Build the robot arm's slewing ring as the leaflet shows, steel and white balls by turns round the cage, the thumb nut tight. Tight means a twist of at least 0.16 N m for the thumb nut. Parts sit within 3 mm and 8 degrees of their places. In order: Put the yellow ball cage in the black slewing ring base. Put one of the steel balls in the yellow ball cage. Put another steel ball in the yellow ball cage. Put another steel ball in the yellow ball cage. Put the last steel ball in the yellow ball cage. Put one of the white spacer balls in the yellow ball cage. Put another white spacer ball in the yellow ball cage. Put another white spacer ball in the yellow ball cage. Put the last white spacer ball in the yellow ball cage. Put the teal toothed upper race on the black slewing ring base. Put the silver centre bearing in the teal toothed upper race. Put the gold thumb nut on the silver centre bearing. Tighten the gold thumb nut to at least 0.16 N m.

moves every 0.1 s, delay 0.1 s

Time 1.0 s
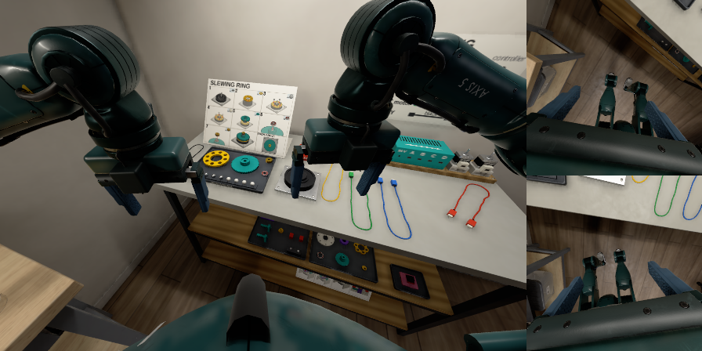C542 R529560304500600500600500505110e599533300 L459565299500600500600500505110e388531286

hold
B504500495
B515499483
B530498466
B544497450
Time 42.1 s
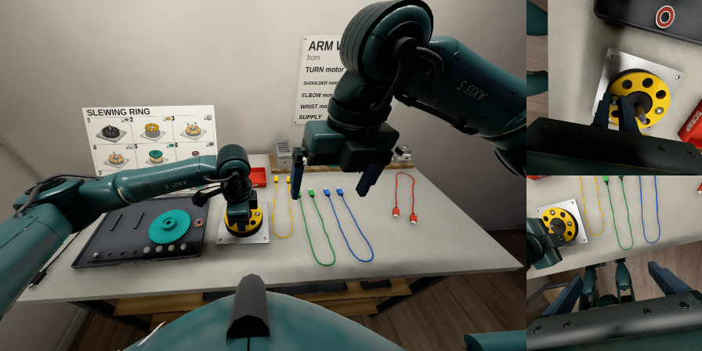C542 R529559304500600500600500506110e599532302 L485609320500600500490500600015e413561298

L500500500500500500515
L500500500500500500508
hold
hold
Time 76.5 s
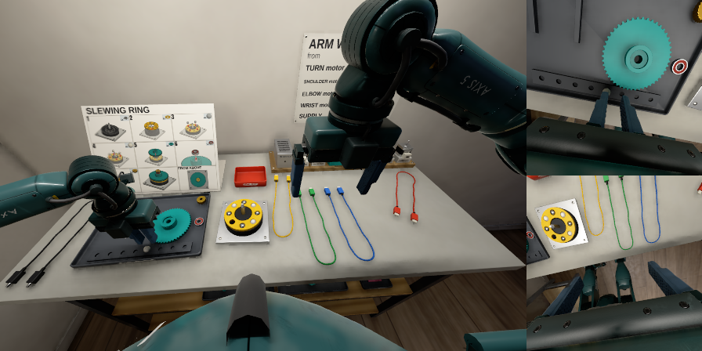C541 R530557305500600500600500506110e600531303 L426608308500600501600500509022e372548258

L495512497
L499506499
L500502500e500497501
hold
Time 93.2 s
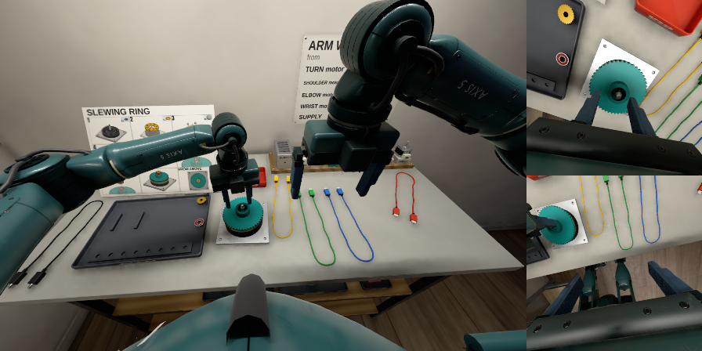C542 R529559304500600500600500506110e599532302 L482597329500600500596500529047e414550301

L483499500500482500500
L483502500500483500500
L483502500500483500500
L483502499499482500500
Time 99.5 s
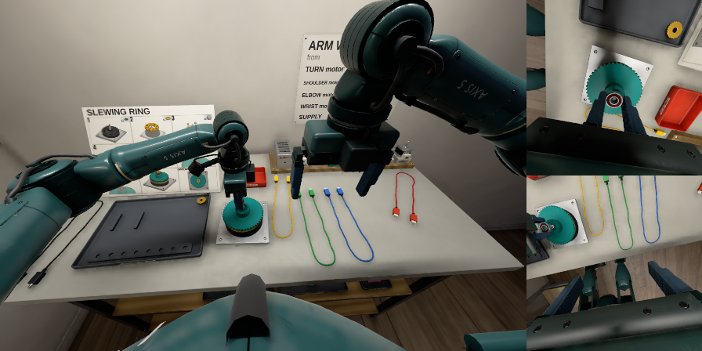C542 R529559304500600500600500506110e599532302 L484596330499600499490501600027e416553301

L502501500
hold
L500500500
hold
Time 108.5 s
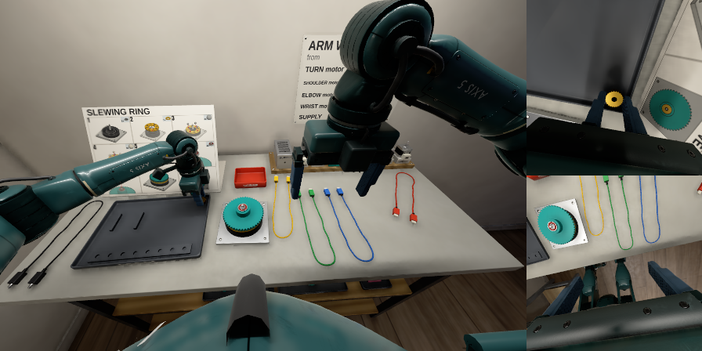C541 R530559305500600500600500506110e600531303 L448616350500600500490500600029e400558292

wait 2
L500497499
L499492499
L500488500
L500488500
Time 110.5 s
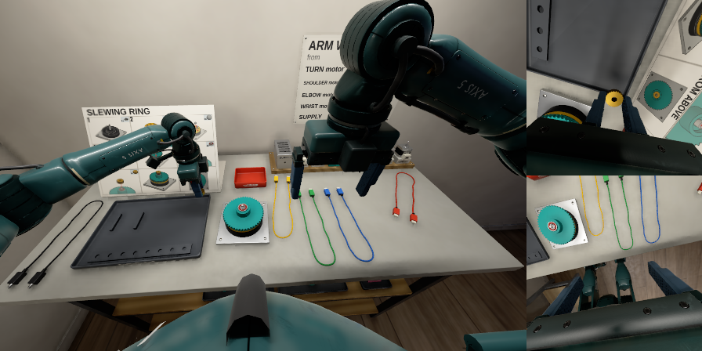C542 R529559304500600500600500506110e599532302 L450603347500600500478500598029e399554292

L516483492500482500500
L518487491499482500500
L521490490500483500500
L522493489500483500500
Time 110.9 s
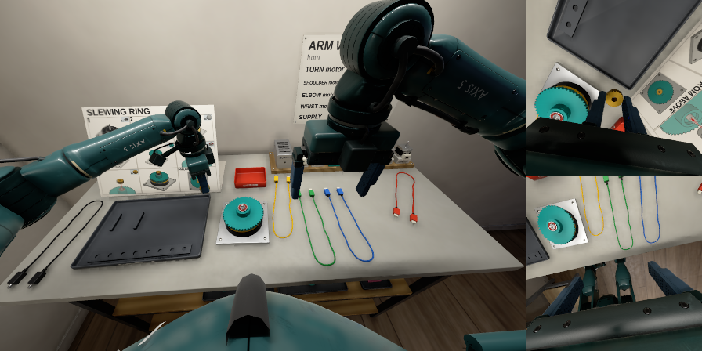C542 R529559304500600500600500506110e599532302 L456596344500600500453500588029e401552294

L522494488500482500500
L522495489500482500500
L522495489500482500500e510496506
L521497489500483500500e509491506
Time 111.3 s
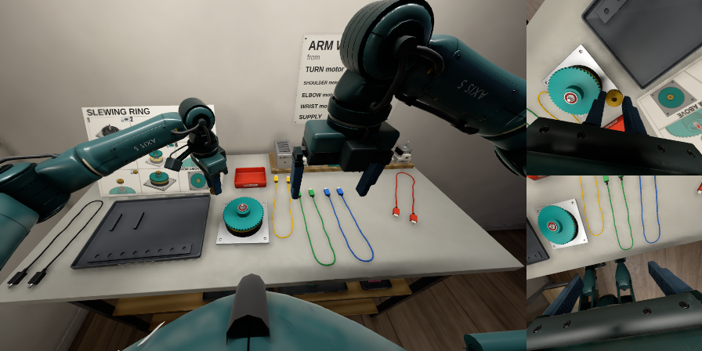C542 R529559304500600500600500506110e599532302 L466593339499600500432500573029e406552297

L521499489500483500500
L522501488500482499500
L522502489500482499500
L520503489500484500500
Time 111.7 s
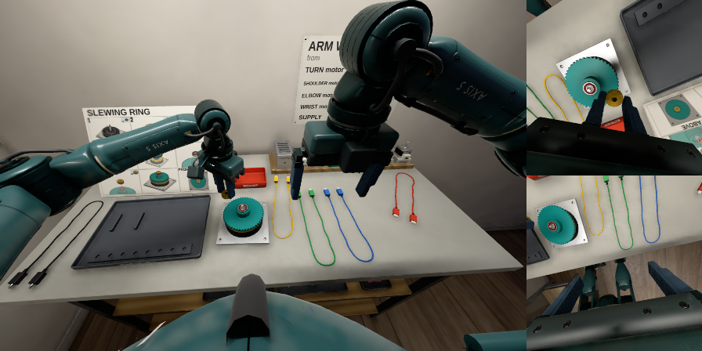C542 R529559304500600500600500506110e599532302 L475593335500600500415500553029e410550299

L517504490500487500500
L515504492500491500500
L511503495
L508502497499499500500
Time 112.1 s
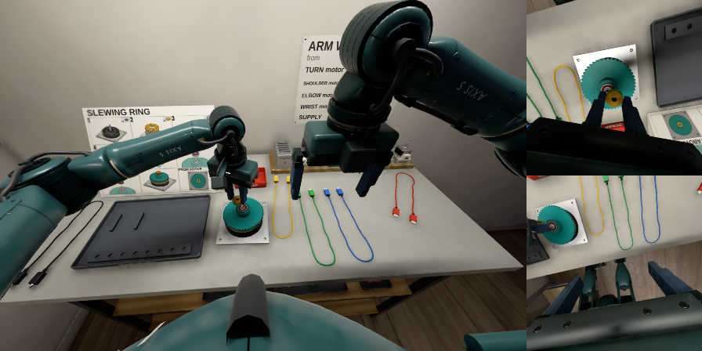C542 R529559304500600500600500506110e599532302 L483594331500600500407500536029e415552301

L504501499
hold
hold
hold
L500501500501500500500
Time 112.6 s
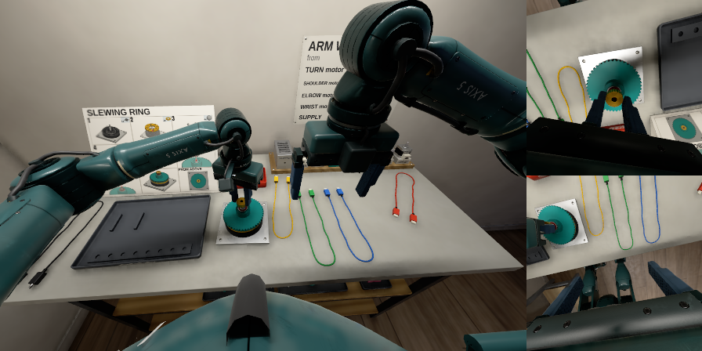C542 R529559304500600500600500506110e599532302 L485595330500600499406500535029e417552302

L501502500
L500502501
L500502501
L500502501
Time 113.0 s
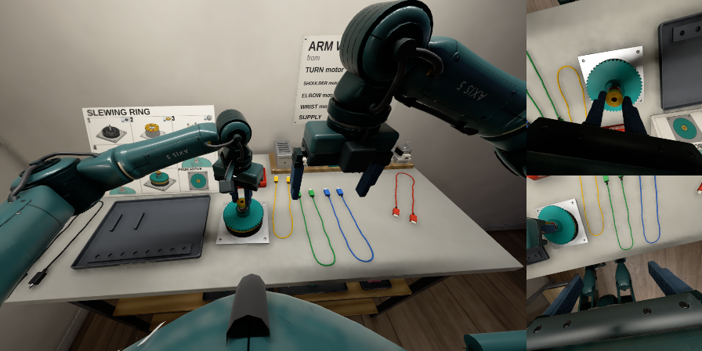C542 R529559304500600500600500506110e599532302 L485596330500600500406500535029e417553302

L500502501
L501502500
L501502500
L501502500
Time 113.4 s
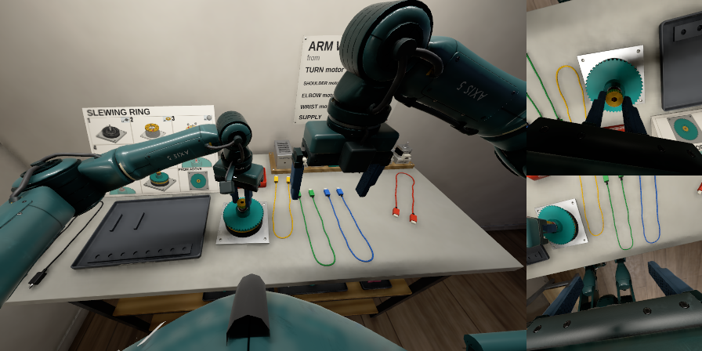C542 R529559304500600500600500506110e599532302 L485597330500600500406500535029e417553301

L500500500
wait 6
L500501500500503500500
L500501500500507500500
L501502500500510500500
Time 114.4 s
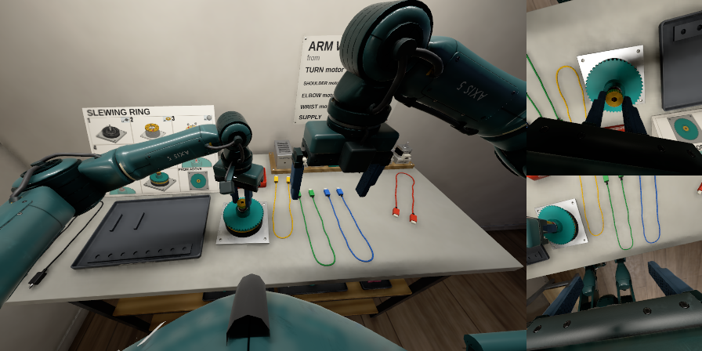C542 R529559304500600500600500506110e599532302 L485597330500600500407500536029e417553302

L501501500500514500500
L501501500500519500500
L501501500500524500500
L501502500500530500500
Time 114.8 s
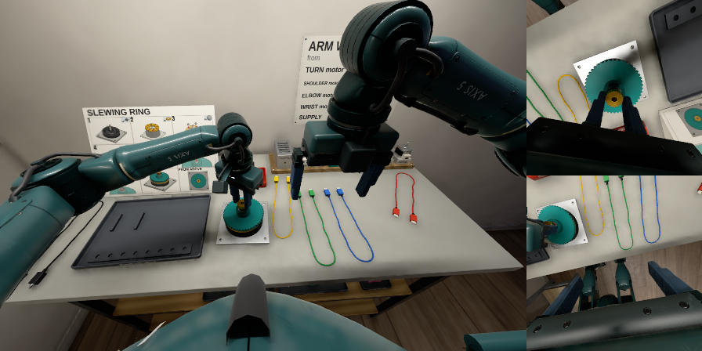C542 R529559304500600500600500506110e599532302 L485597330499600500416500555029e417553302

L501502500500533500500
L501502500500534500500
L501501500500534500500
L501501500500534500500
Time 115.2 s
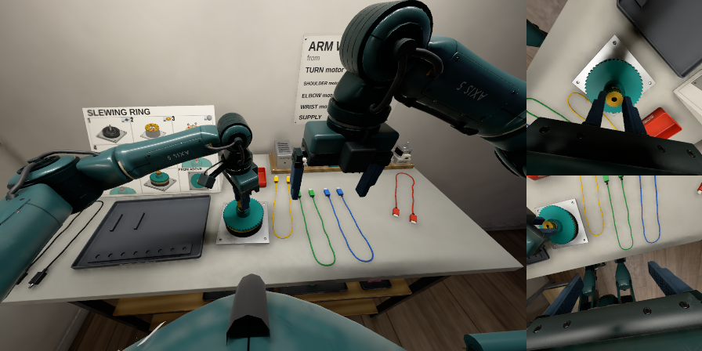C541 R530559305500600500600500506110e600532303 L486597331499600500455500589029e417551303

L501502500500534500500
L501502500500534500500
L501501500500534500500
L501501500500535500500
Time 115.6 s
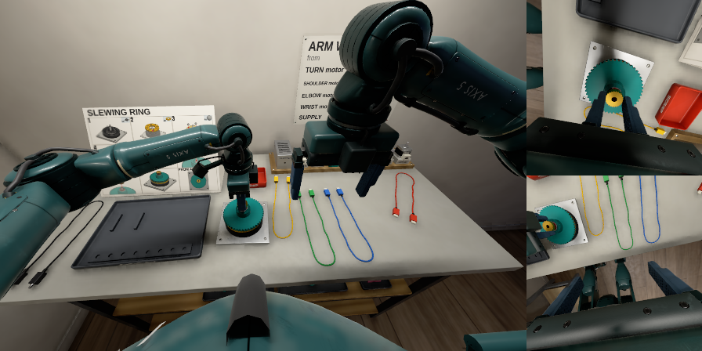C541 R530559305500600500600500506110e600532303 L486597331499600500496500600029e417550303

L501501500500534500500
L501502500500534500500
L501502500500534500500
L501501500499534500500
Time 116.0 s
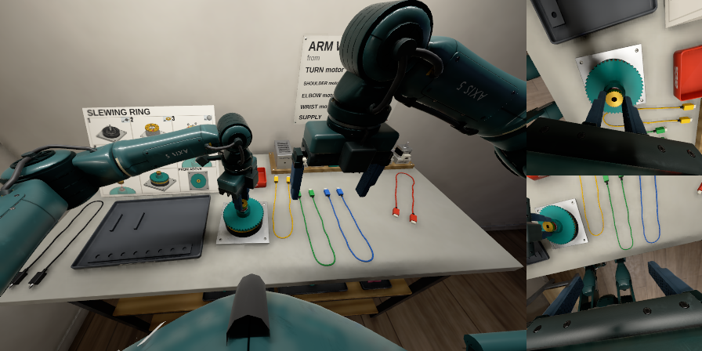C541 R530559305500600500600500506110e600532303 L486597331499600501545500589029e417549303

L501501501499534500500
L501502501500534500500
L501501501500534500500
L501501501500534500500
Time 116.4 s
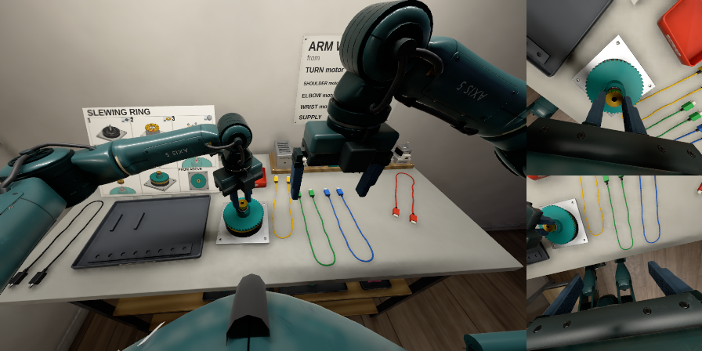C541 R530559305500600500600500506110e600532303 L486597331499600501582500557029e417548303

L501502501500534500500
L501501501500534500500
L501501501500534500500
L501502501500534500500
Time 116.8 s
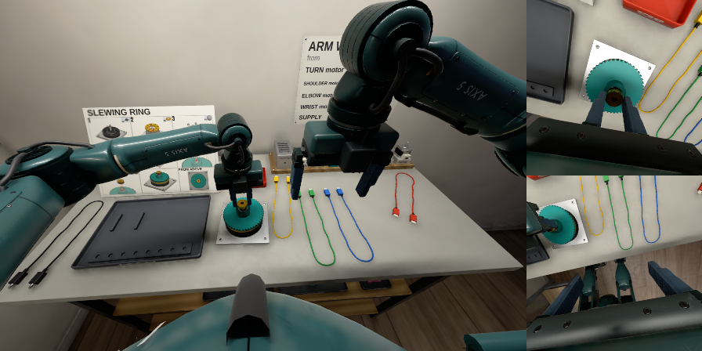C541 R530559305500600500600500506110e600532303 L486597331500600501599500510029e417547303

L501502501500534500500
L501501501500534500500
L501501501500532500500
L501501501500527500500
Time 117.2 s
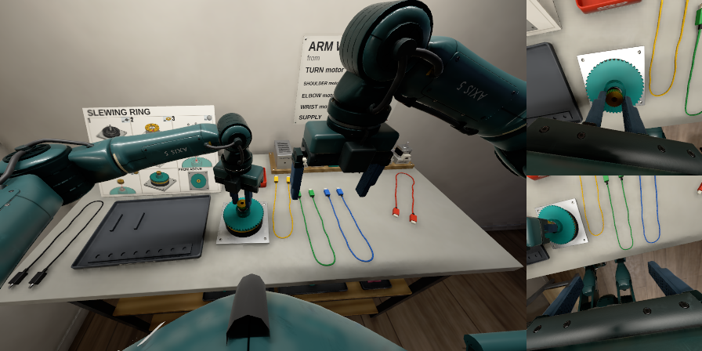C541 R530559305500600500600500506110e600532303 L486597331500600500592500461029e417546303

L501502501500521500500
L501501501500515500500
L501501501500510500500
hold
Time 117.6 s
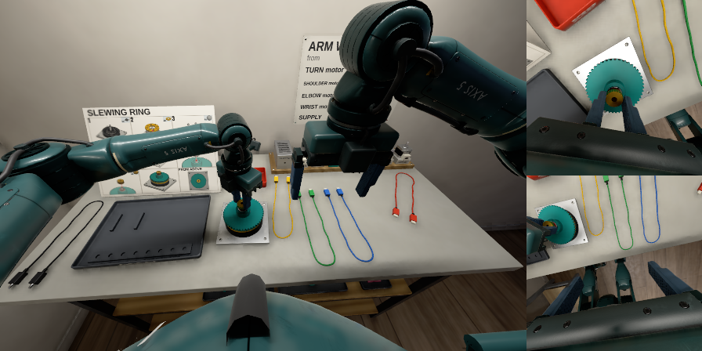C541 R530559305500600500600500506110e600532303 L486597331500600500575500434029e417546303

hold
L500500500
hold
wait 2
L500500500500500500514
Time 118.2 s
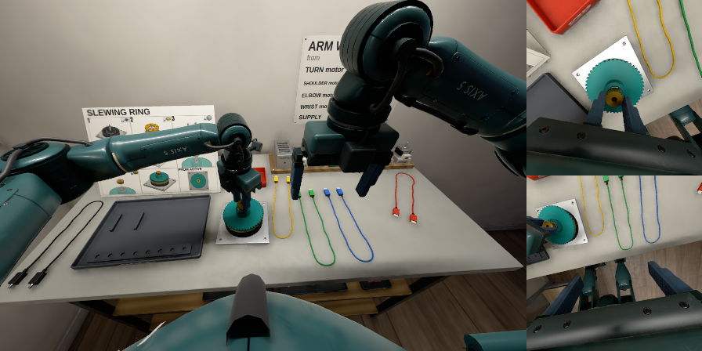C542 R529559304500600500600500506110e599532302 L485598330500600500573500431029e415546302

L500500500500500500510
hold
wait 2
L500501500
L501503500
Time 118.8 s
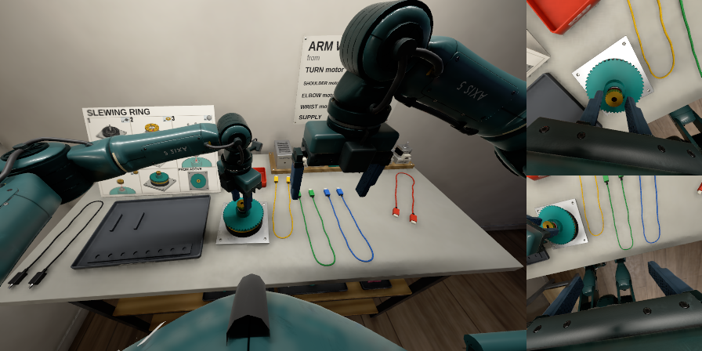C542 R529559304500600500600500506110e599532302 L485598330500600500573500431039e415546302

L501504500500495500500
L500503500500488500500
L500502500500477500500
L500501500500467499500
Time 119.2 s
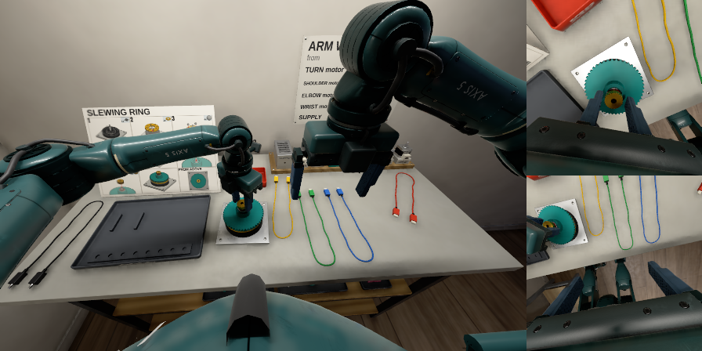C542 R529559304500600500600500506110e599532302 L485599330500600500581500441039e416547302

L500500500500458499500
L499500500500451500500
L499501500500447500500
L500501500500446500500
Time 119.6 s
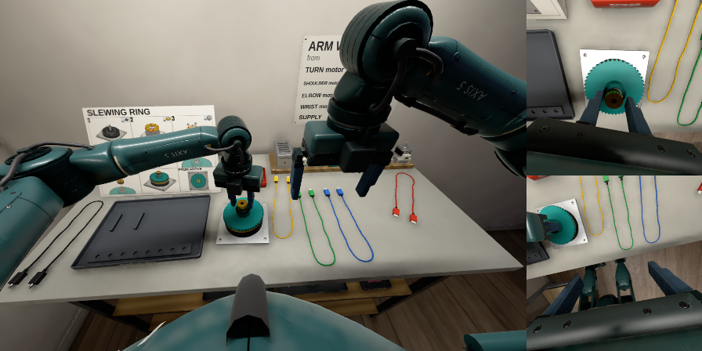C542 R529559304500600500600500506110e599532302 L485599330500600500600500492039e415548302

L500500500500446500500
L500499500500446500500
L500500500500446500500
L501500500500446500500
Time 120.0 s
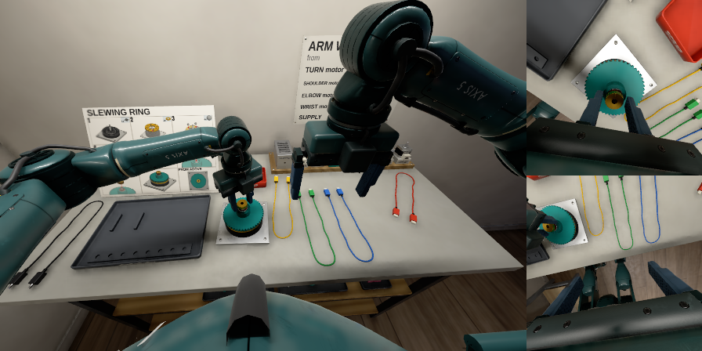C542 R529559304500600500600500506110e599532302 L485599330500600500575500566039e415549302

L501500500500446500500
L500500500500446500500
L500500500500449500500
L500500500501455500500
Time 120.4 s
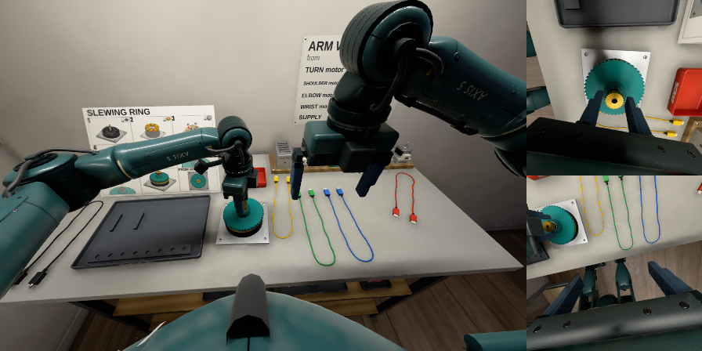C542 R529559304500600500600500506110e599532302 L485599330500600500505500600039e416551302

L500500500500463500500
L500500500500473500500
L500500500500483500500
hold
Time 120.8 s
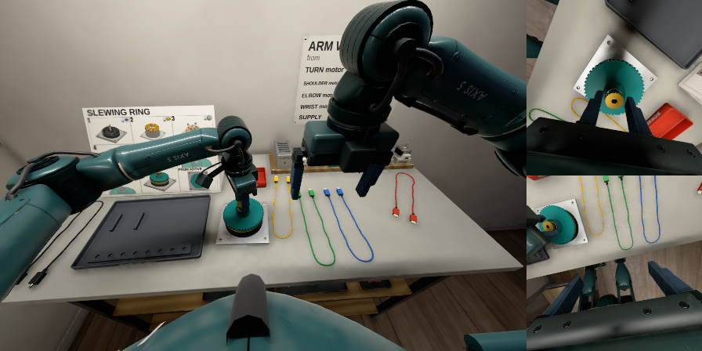C542 R529559304500600500600500506110e599532302 L485599330500600500449500586039e416552302

hold
L500500500500500500493
hold
L500500500500500500493
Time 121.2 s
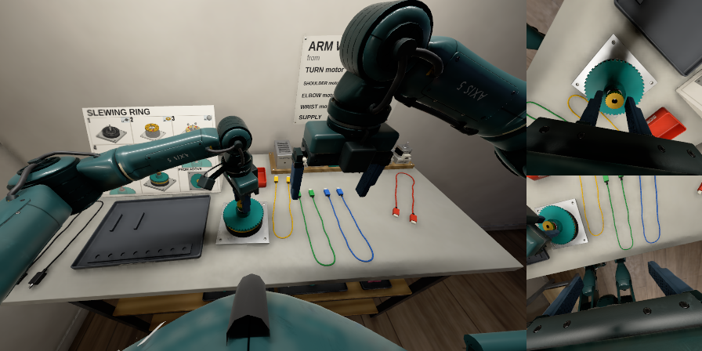C542 R529559304500600500600500506110e599532302 L485599330500600500447500585035e416552301

L500500500500500500493
hold
hold
L500500500500500500493
L500500500500500500504
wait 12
L500500500500502500500
L500500500500508500500
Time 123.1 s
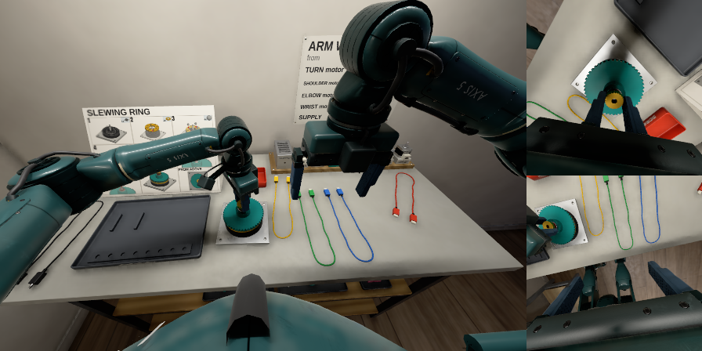C542 R529559304500600500600500506110e599532302 L485599330500600500446500584030e416552301

L500500500500513500500
L500500500500515500500
L500500500500515500500
L500500500500516500500
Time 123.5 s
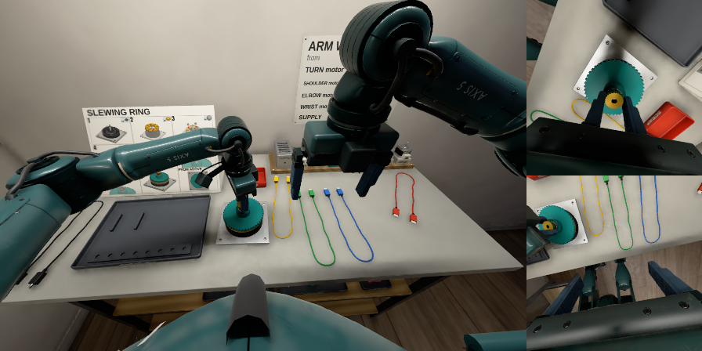C542 R529559304500600500600500506110e599532302 L485599330500600500463500593030e416552302

L500500500500516500500
L500500500500516500500
L500500500500515500500
L500500500500515500500
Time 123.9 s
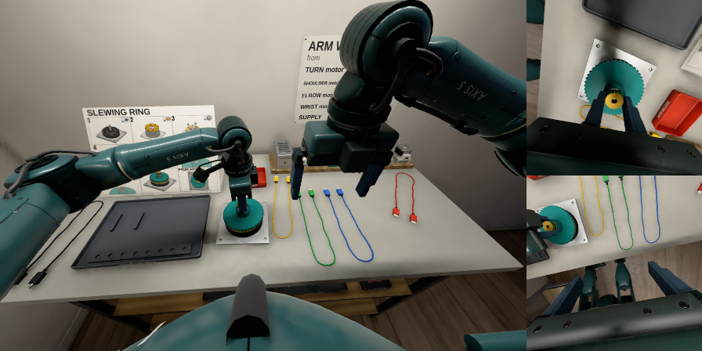C542 R529559304500600500600500506110e599532302 L485599330500600500483500599030e416551302

L500500500500516500500
L500500500500516500500
L500500500500515500500
L500500500500515500500
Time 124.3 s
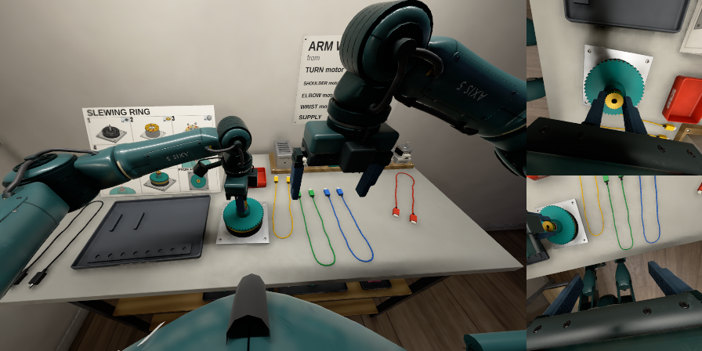C542 R529559304500600500600500506110e599532302 L485599330500600500506500600030e416551302

L500500500500516500500
L500500500500516500500
L500500500500515500500
L500500500500515500500
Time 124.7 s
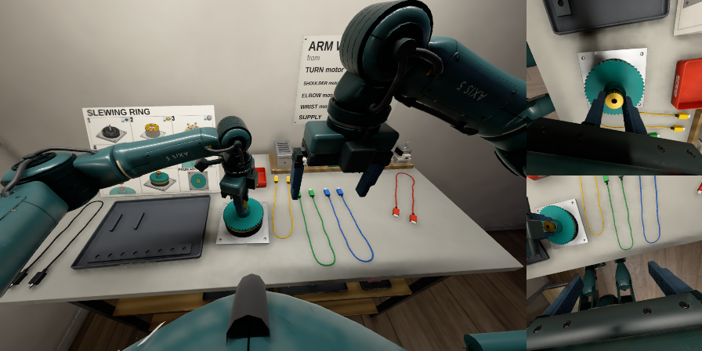C542 R529559304500600500600500506110e599532302 L485599330500600500532500595030e416550302

L500500500500514500500
L500500500500509500500
hold
hold
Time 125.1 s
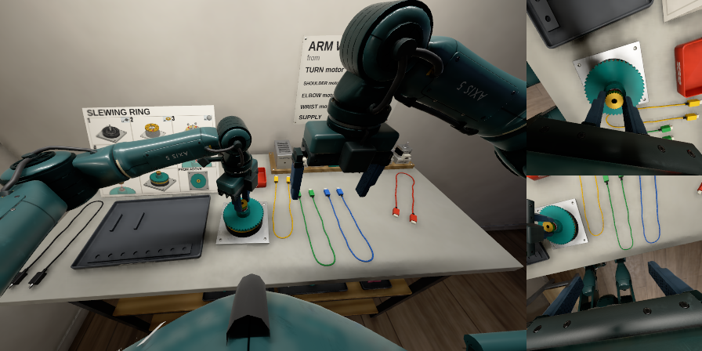C542 R529559304500600500600500506110e599532302 L485599330500600500547500589030e416550302

L500500500500503500500
L500500500500517500500
L500500500500532500500
L500500500500539500500
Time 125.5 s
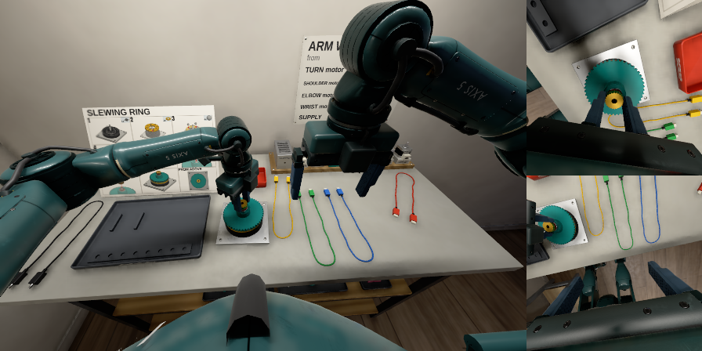C542 R529559304500600500600500506110e599532302 L485599330500600500556500583030e415549302

L500500500500539501500
L500500500500539501500
L500500500500539500500
L500500500500539500500
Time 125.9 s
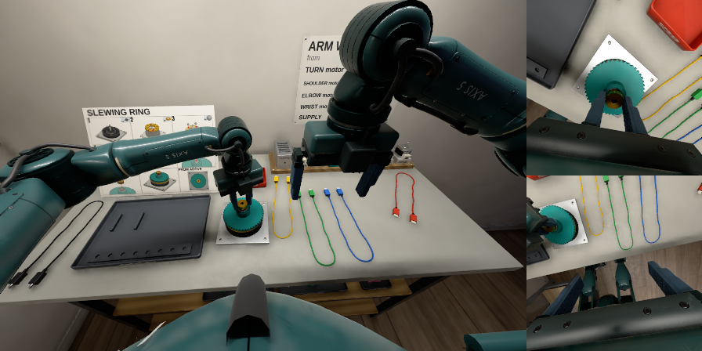C542 R529559304500600500600500506110e599532302 L485599330500600501595500533030e415548302

L500500500500540500500
L500500500500540500500
L500500500500539500500
L500500500500539500500
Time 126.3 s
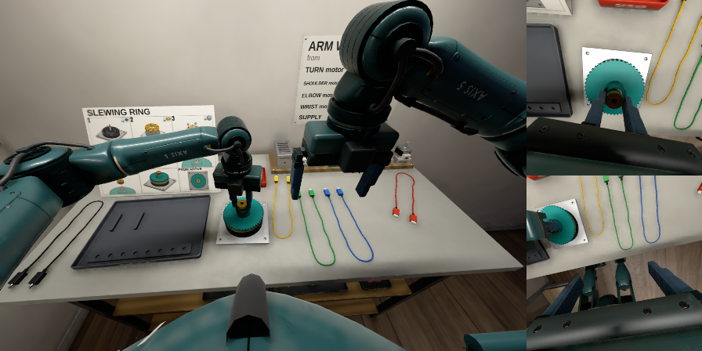C542 R529559304500600500600500506110e599532302 L485599330500600501598500482030e415547302

L500500500500535500500
L500500500500521500500
hold
L500500500500501500500
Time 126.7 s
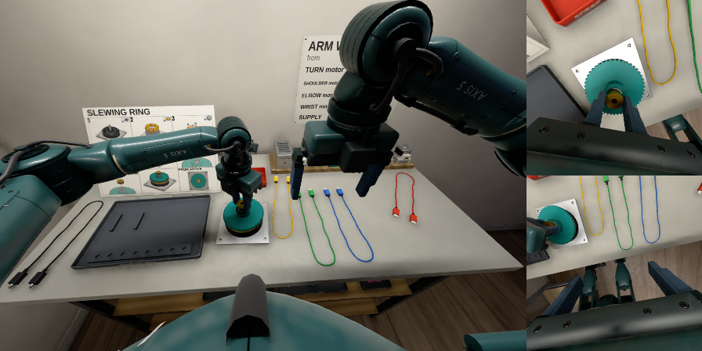C542 R529559304500600500600500506110e599532302 L485599330500600500580500440030e415547302

hold
L500500500500500500516
hold
hold
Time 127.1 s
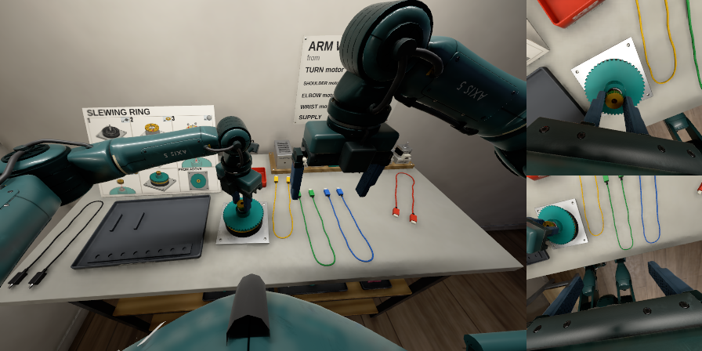C542 R529559304500600500600500506110e599532302 L485599330500600500579500439041e415546302

hold
hold
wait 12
L500500500500497500500
L500500500500486500500
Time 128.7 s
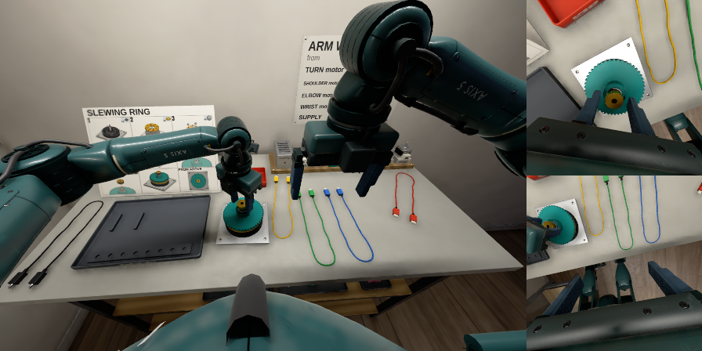C542 R529559304500600500600500506110e599532302 L485599330500600500579500439046e415547302

L500500500500475500500
L500500500500469500500
L500500500500468500500
L500500500500469500500
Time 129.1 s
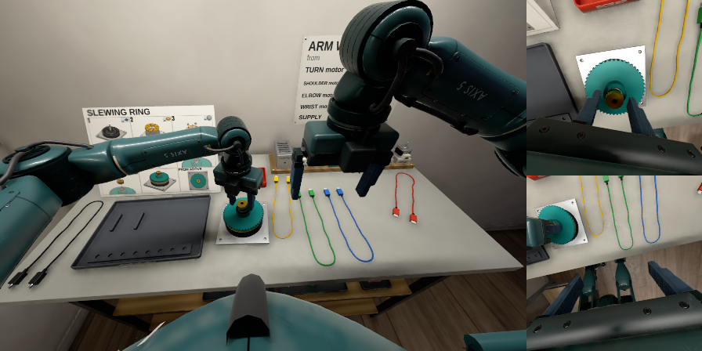C542 R529559304500600500600500506110e599532302 L485599330500600501596500472046e415547302

L500500500500469500500
L500500501500469500500
L500500501500469500500
L500500500500469500500
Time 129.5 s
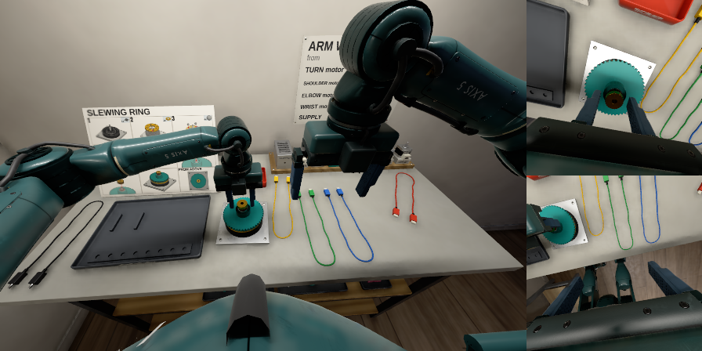C542 R529559304500600500600500506110e599532302 L485599330500600501598500518046e415548302

L500500500500469500500
L500500500500469500500
L500500500500468500500
L500500499501468500500
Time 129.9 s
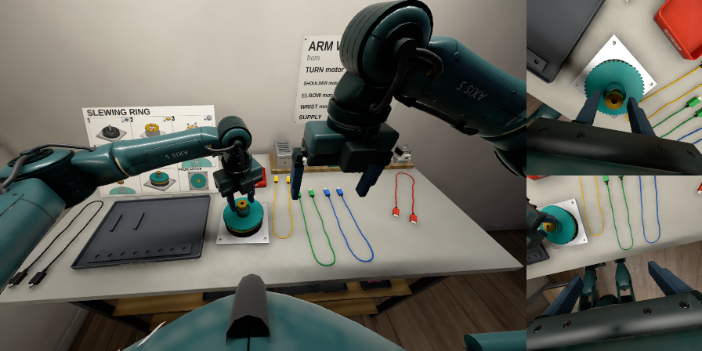C542 R529559304500600500600500506110e599532302 L485599330499600500576500565046e416549302

L500500499501469500500
L500500500500469499500
L500500501500469499500
L500500500500469500500
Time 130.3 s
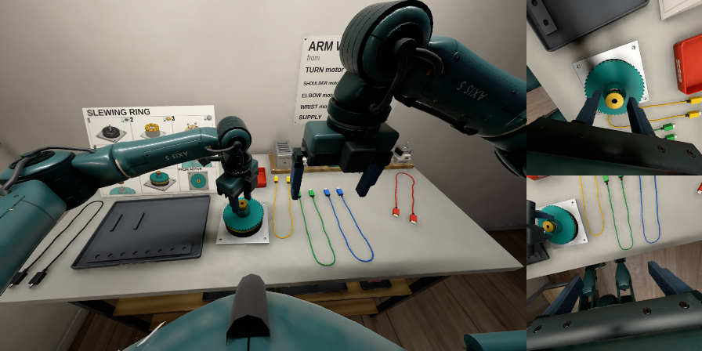C542 R529559304500600500600500506110e599532302 L485599330500600501544499590046e415549302

L500500500500469500500
L500500500500469500500
L500500500500469500500
L500500500500469500500
